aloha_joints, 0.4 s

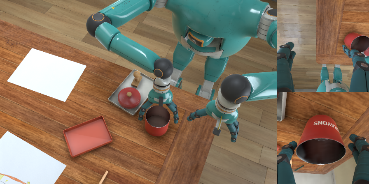R joints 115 54 -75 110 -105 77 150, 544 -39 67, 31 14 -94, -40 92 0, 122, tips 0 -70 145, 12 69 147, -12 69 146. L joints 134 58 -77 77 -73 103 -39, 580 150 235, 0 0 -100, 0 -100 0, 126, tips 0 75 145, 12 -74 147, -12 -74 147. Torso joints 330. Camera 1010 75 1042, -47 -21 -86, -42 91 1
[2.346, 1.010, -1.345, 1.344, -1.280, 1.797, -0.679, 1.00, 0.000, 0.075, 0.145, 0.012, -0.074, 0.147, -0.012, -0.074, 0.147, 2.005, 0.943, -1.310, 1.913, -1.825, 1.350, 2.618, 0.97, 0.000, -0.070, 0.145, 0.012, 0.069, 0.147, -0.012, 0.069, 0.146, 0.330]

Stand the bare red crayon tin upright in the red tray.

[2.346, 1.010, -1.345, 1.345, -1.280, 1.797, -0.679, 1.00, 0.000, 0.075, 0.145, 0.012, -0.074, 0.147, -0.012, -0.074, 0.147, 2.005, 0.943, -1.310, 1.914, -1.826, 1.349, 2.618, 0.78, 0.000, -0.057, 0.145, 0.012, 0.056, 0.147, -0.012, 0.056, 0.147, 0.330]
